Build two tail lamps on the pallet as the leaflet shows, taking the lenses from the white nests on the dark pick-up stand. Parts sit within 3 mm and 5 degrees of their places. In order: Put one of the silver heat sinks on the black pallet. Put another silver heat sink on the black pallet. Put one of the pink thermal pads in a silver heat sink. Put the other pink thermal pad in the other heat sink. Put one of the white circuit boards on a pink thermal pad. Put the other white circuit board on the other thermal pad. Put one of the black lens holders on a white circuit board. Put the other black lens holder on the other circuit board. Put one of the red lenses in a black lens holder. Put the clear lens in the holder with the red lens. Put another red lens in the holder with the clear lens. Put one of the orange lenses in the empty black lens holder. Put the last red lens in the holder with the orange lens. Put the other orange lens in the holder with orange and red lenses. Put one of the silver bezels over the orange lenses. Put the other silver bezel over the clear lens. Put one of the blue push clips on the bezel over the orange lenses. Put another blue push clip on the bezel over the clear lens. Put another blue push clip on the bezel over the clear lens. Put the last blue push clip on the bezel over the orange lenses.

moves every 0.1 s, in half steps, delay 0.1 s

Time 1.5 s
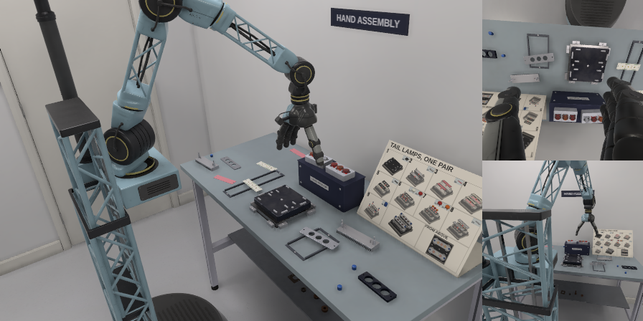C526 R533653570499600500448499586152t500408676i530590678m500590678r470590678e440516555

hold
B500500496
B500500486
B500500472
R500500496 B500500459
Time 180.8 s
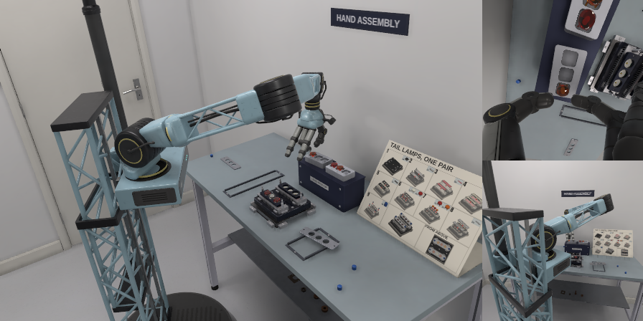C526 R552684636498600498429497429028t500473658i530625657m500525660r470625657e513589530

hold
hold
R500502498500504500500
R500504498500508500500e502506498
R498510498500514498500e502506498
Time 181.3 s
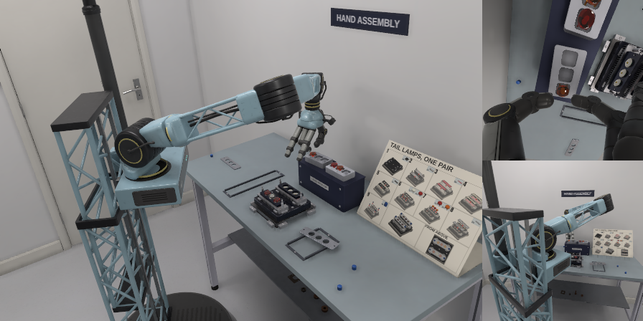C526 R552684635498600498428497431028t500473658i530625657m500525660r470625657e513589530

R498516498502518498500
R498520498502516498500
R500520498500510500500
R500514500500504500500
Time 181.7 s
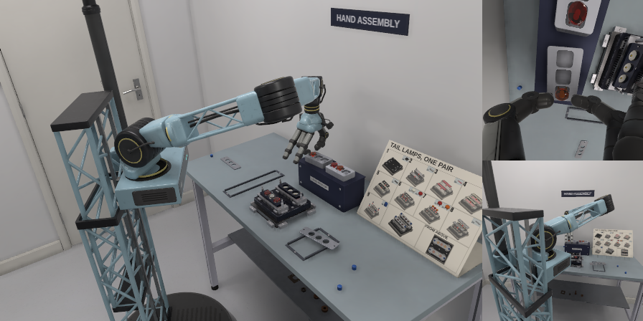C526 R552688635499600499421498439028t500473658i530625657m500525660r470625657e513590529

R500510500
hold
hold
hold
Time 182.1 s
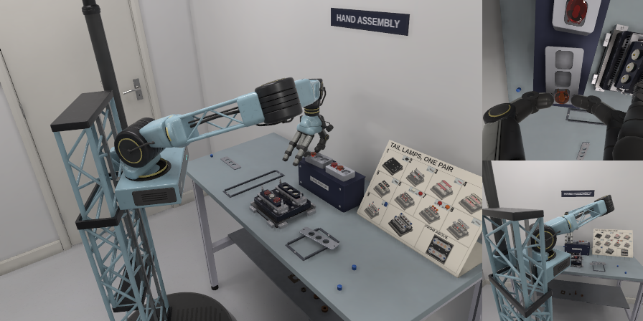C526 R552689635499600499420498440028t500473658i530625657m500525660r470625657e514591530

Rt500503500m500496500
Rt500505500m500495500
Rm500495500
Rt500504500m500495500
Rt500499500m500495500
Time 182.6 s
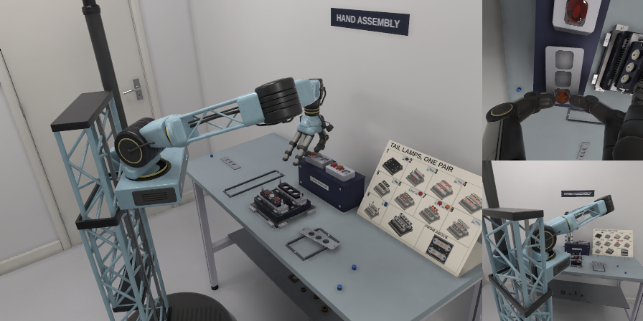C526 R552689635499600499420498440020t500477658i530625657m500520660r470625657e514591530

Ri500498501m500497498r500498501
Rt500500499i500494505r500494505
R500500500t500503499i500493506m500497498r500493506
R500496500i500494505r500494505
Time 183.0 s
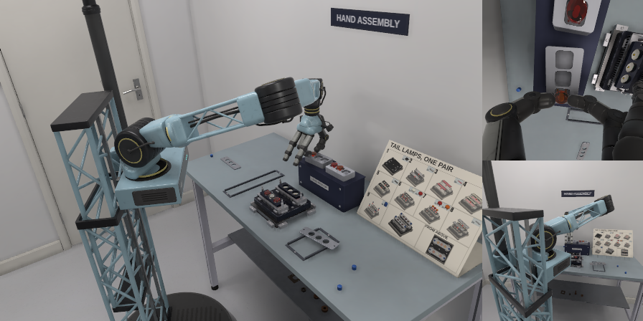C526 R552689635499600499420498440019t500476658i530622659m500518660r470622659e514591530

R500494500i500492506m500498500r500493506
R500486500r500494504
R498474500i500495503
R498468500i500497502m500497499r500499501e494488496
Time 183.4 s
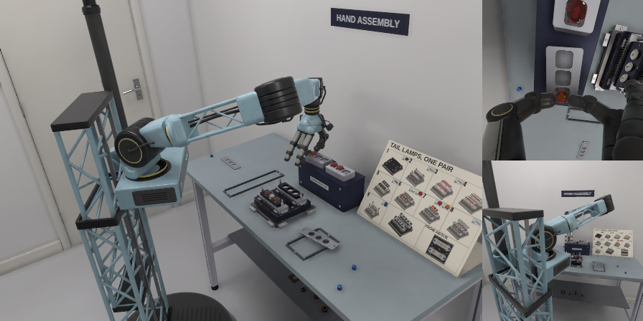C526 R552688635499600499420498440018t500477658i530613666m500518660r470614666e513590530

R500470500r500499501
R502480500
Rr500500499
Rr500500499
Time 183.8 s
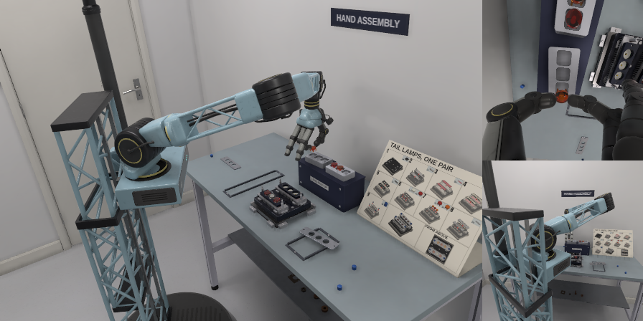C526 R552682635499600499420499440018t500477658i530611668m500518660r470611668e512587529

Rr500499500
hold
R494500496
R488498491500502500500
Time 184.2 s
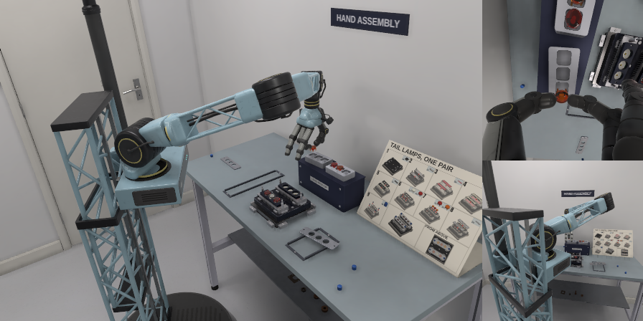C526 R552682635499600499420498440018t500477658i530611668m500518660r470611667e512587529

R477500481
R464502468500504500500
R448510455500506502500e478492453
R437518447500506502500e475496445
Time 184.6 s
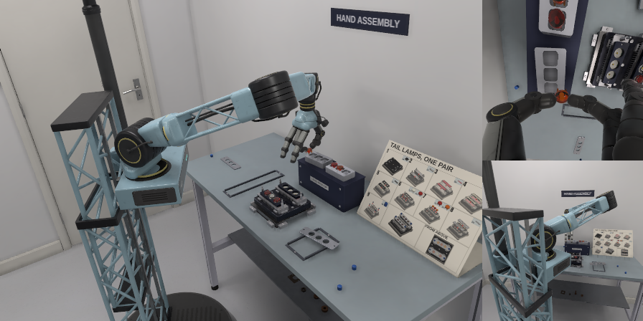C526 R545682630499600499418499442018t500477658i530611668m500518660r470610667e510585525

R431528442500506502500e471494442
R429534440498506502500e469494442
R433538440498506502500e471500444
R437540445500506502500e473502450
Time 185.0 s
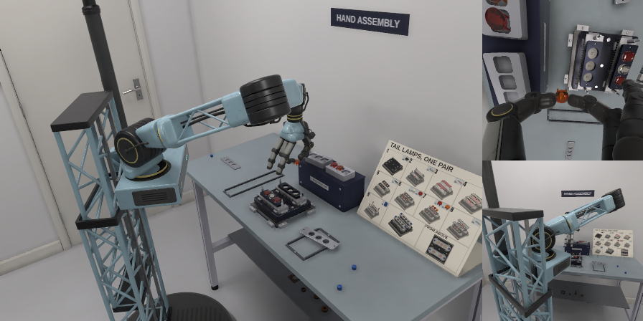C526 R531689617499600499416498446018t500477658i530611668m500518660r470610667e504583512

R444542453500506502500e478506459
R456542464e487512471
R473540477500502502500e497516484
R487536487e502516492
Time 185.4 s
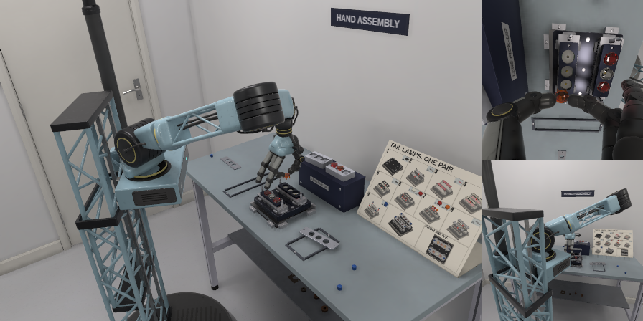C526 R520698608498600499414498449018t500477658i530611668m500518660r470610667e499585503

R494528496e506516500
R498518500e506512502
R500510500
hold
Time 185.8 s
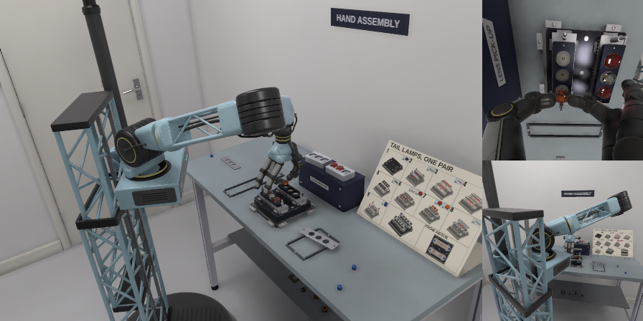C526 R519703606497600499414497449018t500477658i530611668m500518660r470610667e500588502

hold
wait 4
R500500498
R500502498
R500504498
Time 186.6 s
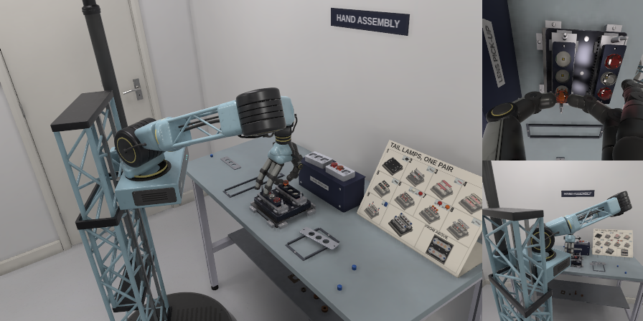C526 R519703606498600499414497449018t500477658i530611668m500518660r470610667e500588502

R500504500
R500506500
R500508500
R500510500
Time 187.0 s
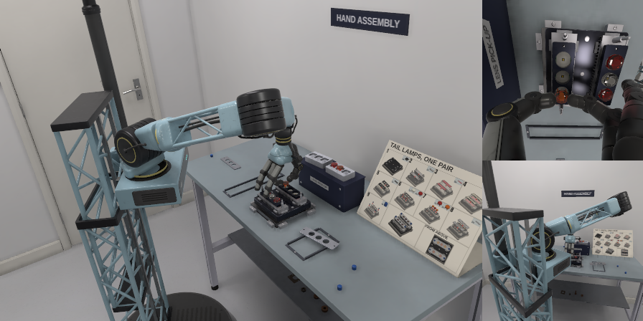C526 R519705606497600499414497449018t500477658i530611668m500518660r470610667e500588502

R500510498
hold
R500502500
hold
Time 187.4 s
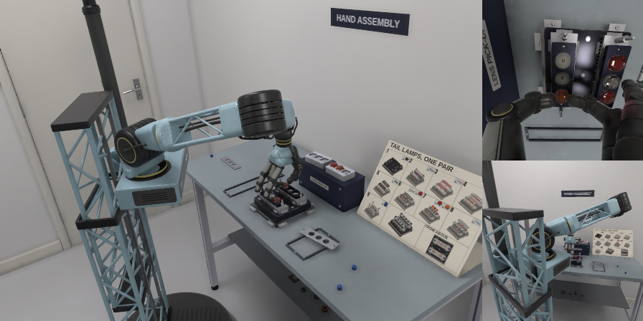C526 R519706606497600499414497449018t500477658i530611668m500518660r470610667e501589503

hold
hold
Rm500499500
Rt500499500m500499500
R500502500m500501500
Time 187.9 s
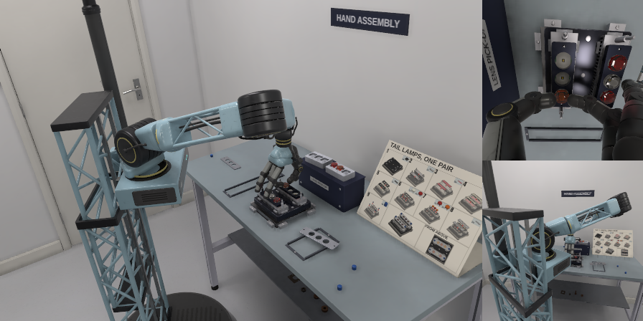C526 R519706606497600499414497449018t500477658i530611668m500518660r470610667e501589503

hold
Rt500498500i500503498m500504500r500503498
Rt500496500i500508494m500506500r500508494
Rt500497500i500511492r500510493
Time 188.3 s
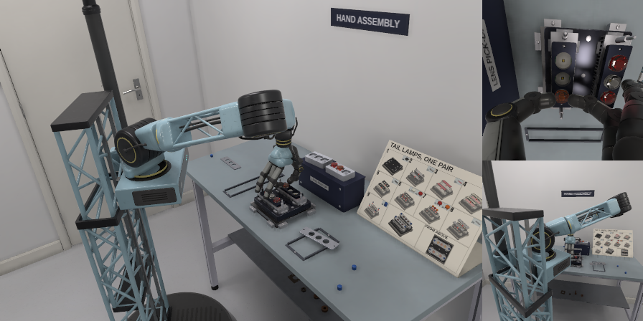C526 R519707606497600499414497449020t500476658i530611667m500520660r470611667e501590503

Ri500510493r500509494
Ri500506495r500507495
Ri500503497
Ri500503497r500502498
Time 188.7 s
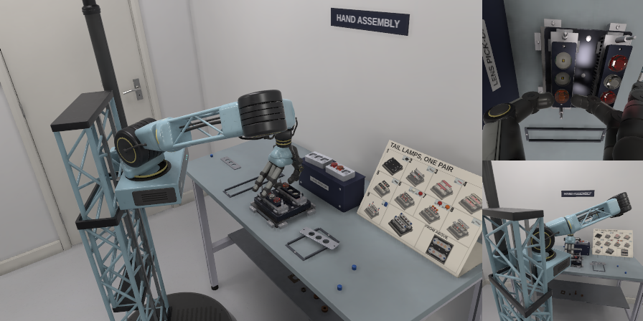C526 R519707606497600499414497449028t500473658i530623659m500524660r470623659e501590503

hold
hold
R498494500r500503498
R498488500i500504496
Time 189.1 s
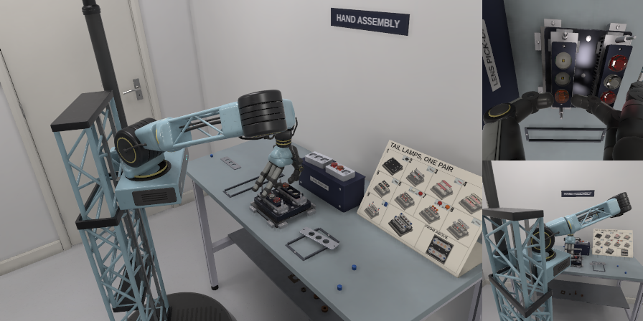C526 R519707606497600499414497449028t500473658i530622660m500525660r470622659e501590503

R500478500r500502498e494490498
R504468500e492486498
R518458499i500503497e490482497
R534454500500498500500e492484500
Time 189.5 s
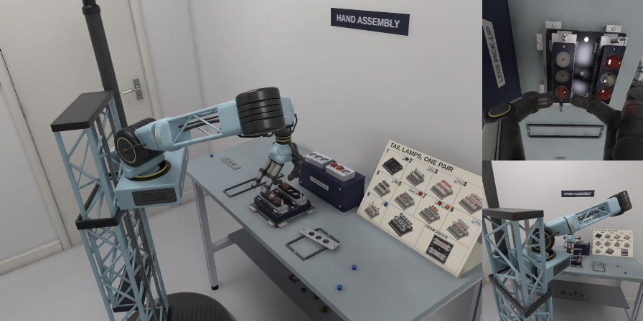C526 R519702606498600499414497449028t500473658i530622659m500525660r470625656e499587502

R554456501500494500500i500503497e498490504
R574458502500492500500e505496510
R588460503500492500500e511502517
R594462501500492500500i500503497e515506521
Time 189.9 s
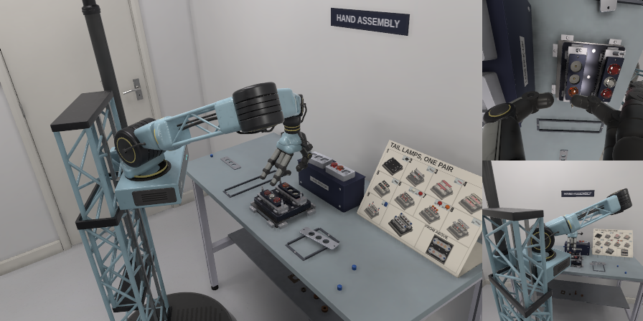C526 R531692606498600499416497446028t500473658i530621660m500525660r470625657e499585503

R596466501498490500500e519510525
R596470503500490498500e523514529
R594478503500492498500i500503497e523514529
R588482501500492498500e522512531
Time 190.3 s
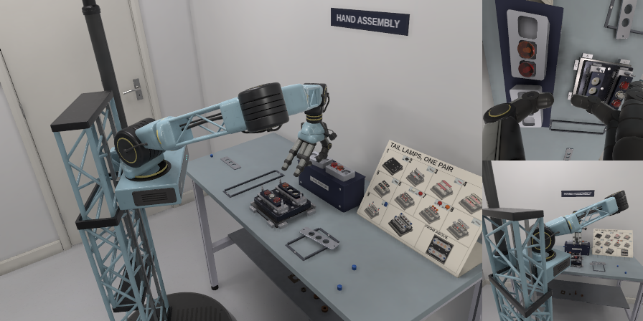C526 R551685607497600498420496440028t500473658i530620661m500525660r470625657e503587508

R570490500500494498500i500503497e519512525
R550500501498496498500i500503497e515512521
R528506499i500503497
R510508501i500503497
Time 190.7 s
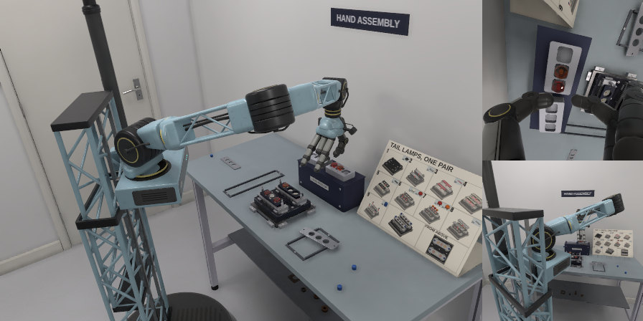C526 R567683608497600498423496436028t500473658i530618663m500525660r470625657e507590513

Ri500503497
Ri500504496
hold
Ri500506495
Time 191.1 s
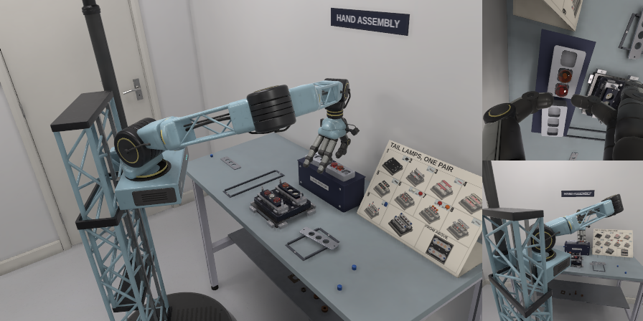C526 R568684608497600498423496436028t500473658i530615665m500525660r470625657e507591514

hold
hold
R500502500502504500500i500505496
R500504500502508498500i500505496
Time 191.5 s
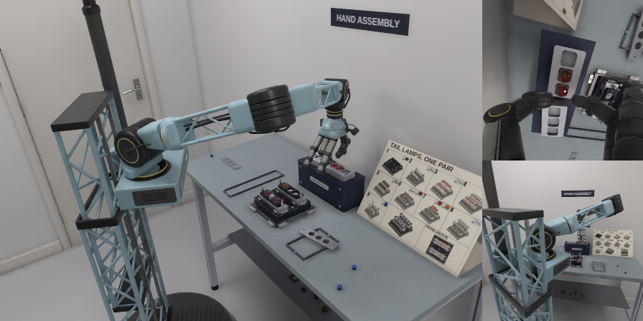C526 R568684608498600498423497437028t500473658i530618663m500525660r470625657e507591514

R500510500500514498500i500505496
R500516500500516498500i500504496
R500520500502514500500
R498520498502510500500
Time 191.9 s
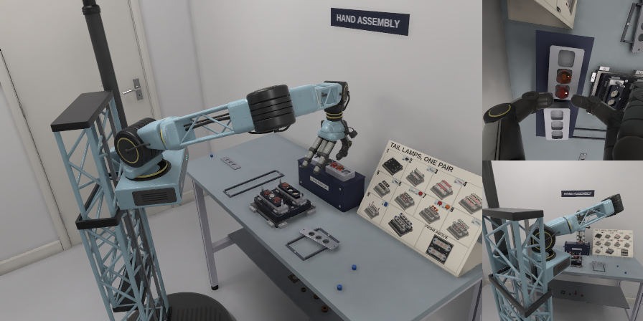C526 R568686608498600499417498445028t500473658i530623659m500525660r470625657e507590514

R500514500
R500508502
hold
hold
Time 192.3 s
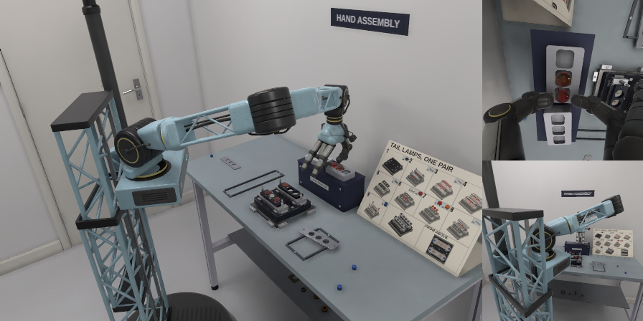C526 R568689608498600499415498447028t500473658i530624657m500525660r470625657e508592514

hold
R500500500t500502500m500498500
Rt500505500m500495500
Rm500495500
Rt500504500m500495500
Rt500503500m500495500
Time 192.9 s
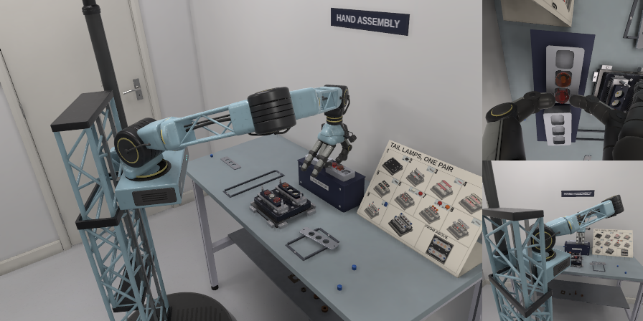C526 R568689608498600499415498447021t500476658i530624657m500521660r470625657e508592514

Rt500498500m500499499
Rt500500499i500497503m500497498r500496503
Ri500494505r500493506
Rt500502499i500493506m500497499r500493506
